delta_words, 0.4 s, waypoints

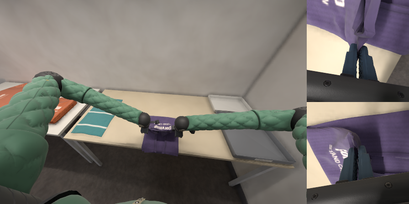R 177 690 440, 4 94 33, -12 33 -94, 5. L -52 690 469, 4 94 32, -13 33 -94, 6. Base. Camera 823, 0 66 75, 100 0 0

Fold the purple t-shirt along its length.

R left 5 down 41 near 42 tipaway 5 tipright 1 close 1 L left 5 down 42 near 42 tipaway 5 tipright 1 open 1 B500500500
